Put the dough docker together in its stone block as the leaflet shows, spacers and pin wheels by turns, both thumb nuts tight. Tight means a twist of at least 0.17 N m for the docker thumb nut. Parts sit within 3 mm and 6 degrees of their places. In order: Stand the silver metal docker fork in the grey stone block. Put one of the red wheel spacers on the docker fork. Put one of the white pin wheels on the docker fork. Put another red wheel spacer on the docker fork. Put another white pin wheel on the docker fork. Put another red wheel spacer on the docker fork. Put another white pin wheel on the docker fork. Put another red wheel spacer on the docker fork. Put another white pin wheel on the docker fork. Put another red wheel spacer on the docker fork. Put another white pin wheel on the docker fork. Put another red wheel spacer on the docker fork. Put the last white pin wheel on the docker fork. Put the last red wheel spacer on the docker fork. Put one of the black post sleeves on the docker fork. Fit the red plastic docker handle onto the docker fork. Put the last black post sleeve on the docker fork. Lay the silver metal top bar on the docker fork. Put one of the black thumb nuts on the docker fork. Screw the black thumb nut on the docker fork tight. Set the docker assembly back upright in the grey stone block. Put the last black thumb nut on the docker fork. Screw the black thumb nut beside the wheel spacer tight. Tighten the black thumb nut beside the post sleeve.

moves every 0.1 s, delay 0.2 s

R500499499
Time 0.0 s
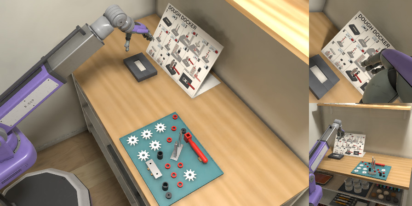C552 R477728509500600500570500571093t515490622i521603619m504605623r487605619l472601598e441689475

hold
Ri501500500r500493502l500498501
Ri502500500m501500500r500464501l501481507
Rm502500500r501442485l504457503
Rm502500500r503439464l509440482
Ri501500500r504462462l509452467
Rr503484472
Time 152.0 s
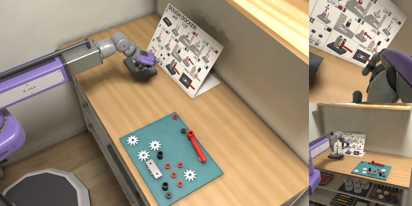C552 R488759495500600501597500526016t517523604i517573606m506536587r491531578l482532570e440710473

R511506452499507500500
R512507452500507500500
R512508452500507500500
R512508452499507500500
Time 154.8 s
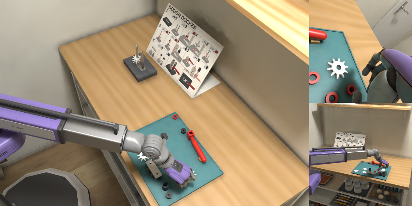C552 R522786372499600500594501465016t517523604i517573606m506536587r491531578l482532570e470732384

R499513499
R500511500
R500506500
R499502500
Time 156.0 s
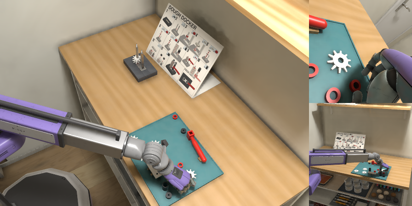C552 R522793371500600500593500464016t517523604i517573606m506536587r491531578l482532570e471739382

hold
R500502500
R499505499
R499506499
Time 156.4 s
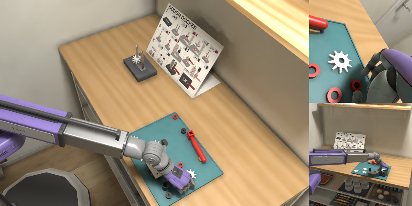C552 R522793371500600500593500464016t517523604i517573606m506536587r491531578l482532570e470739383

R500506499
R500506500
R500505500
R500503501
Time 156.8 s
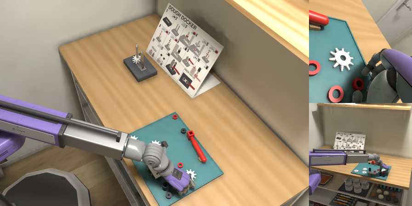C552 R522796371500600500593500464016t517523604i517573606m506536587r491531578l482532570e471741382

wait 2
Rt500503500i500496500
Rt501505500i501495500
hold
Ri501495500
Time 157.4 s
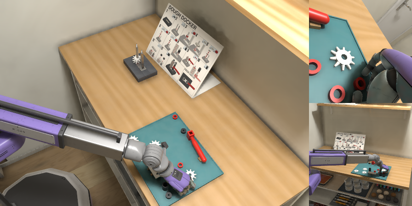C552 R523797371500600500593500464015t517523604i517572605m506536587r491531578l482532570e471743382

Rt500502500i500495500
Rt500502500i500495500
R499500500t500503500i500495500
Rt500499499i500499499
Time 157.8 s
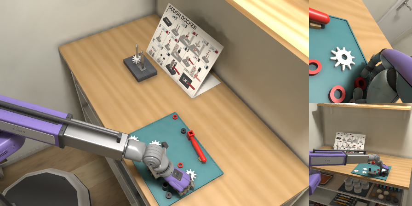C552 R523797371500600500593500464007t518528604i518565605m506536587r491531578l482532570e471743382

Rt500502498i500498498m500499498r500499497l501500498
Rm500498496r500499496l502499496
Rt500503499i500497499m500498496r500499496
Rm500498496r500499496l501499496
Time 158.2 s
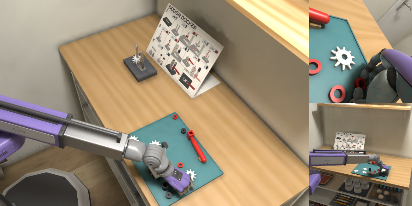C552 R523797371500600500593500464006t517528604i518563604m506536586r491531578l482532570e471743382

Rm500498496r500499496l501500497
Rm500499496r500499496l501500497
Rr500499496l501500498
Rm500500497r500499496l501500498
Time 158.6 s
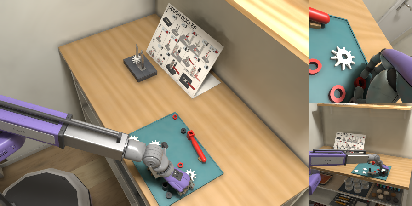C552 R522797371500600500593500464003t517530604i518563604m506533581r492530573l483531565e471743382

hold
hold
Rm500500498r500501498
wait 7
R499497500
R499494500
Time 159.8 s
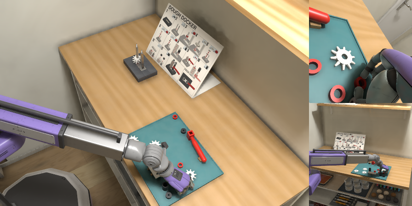C552 R522797371500600500593500464003t517530604i518563604m506533576r492529569l483531561e471743382

R499492500
R499491500
R499491500
R500491501
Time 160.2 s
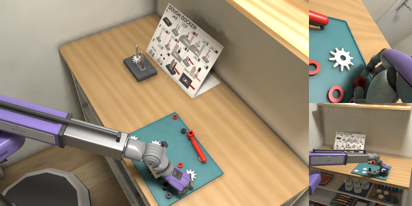C552 R522796371500600500593500464003t517530604i518563604m506533576r492529569l483531561e471741382

R500491501
R500492500
R499495500
hold
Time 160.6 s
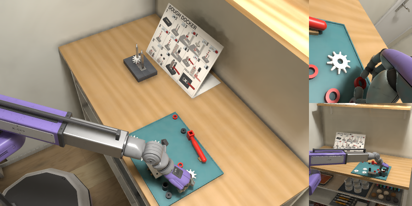C552 R522792371500600500593500464003t517530604i518563604m506533576r492529569l483531561e471738382

hold
hold
R499494503500498500500
R497488506500497500500
R496483511500496500500
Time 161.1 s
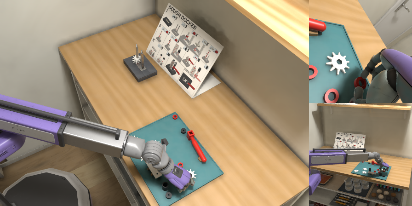C552 R522791371500600500594500465003t517530604i518563604m506533576r492529569l483531561e471738382

R494482515500496500500
R492485522500495501500
R490489530501494501500
R489490537501493501500
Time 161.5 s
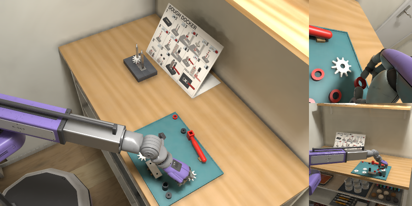C552 R521785375500600500595500470003t517530604i518563604m506533575r492529569l483531561e469733385

R487490541500493500500
R486491544500493500500
R485492544501493501500
R486492545501493501500
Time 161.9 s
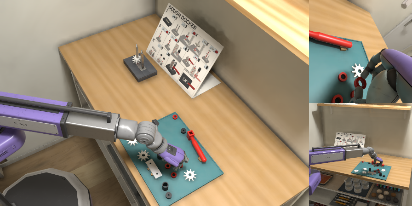C552 R516781391499600499598501479003t517530604i518563604m506533575r492529569l483531561e464729394

R487490547500492501500
R486490546500492500500
R485491546501492500500
R484491545501493501500
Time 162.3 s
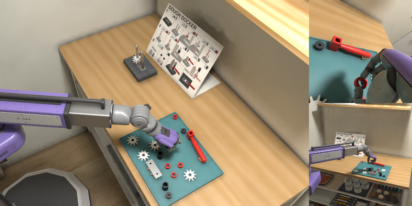C552 R510778409498600499599502489003t517530604i518563604m506533575r492529569l483531561e458726407

R485491543501493501500
R485491542501493501500
R485491543501492501500
R486491545501492501500
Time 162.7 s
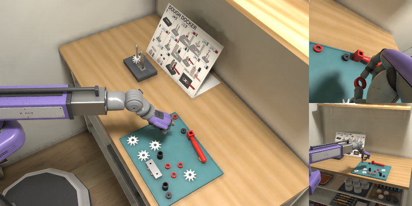C552 R503775427498600499600502499003t517530604i518563604m506533575r492529569l483531561e452723420

R486491546501492500500
R485491545501493500500
R485491543500493501500
R486492543500493501500
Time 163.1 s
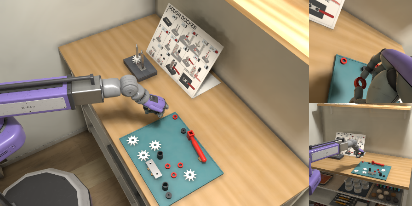C552 R497771445497600499599503510003t517530604i518563604m506533575r492529569l483531561e447720432

R487492544501492501500
R486491545501492501500
R486491545501492501500
R486491544501493500500
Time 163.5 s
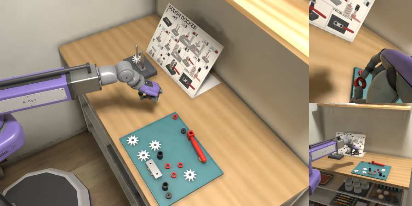C552 R491768463496600499598504521003t517530604i518563604m506533575r492529569l483531561e443717445

R486491544501493500500
R484490543501492501500
R483490543501492501500t501502499r500500498
R484491543501493501500
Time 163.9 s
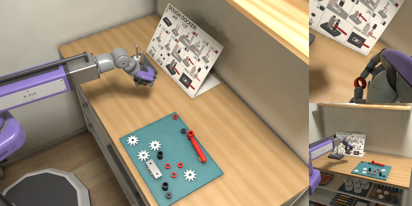C552 R485764481496600499595504530003t517530604i518563604m506533575r492529569l483531561e439714458

R485491544501493500500
R486491544500492500500
R486491544500492501500
R487491542501493501500
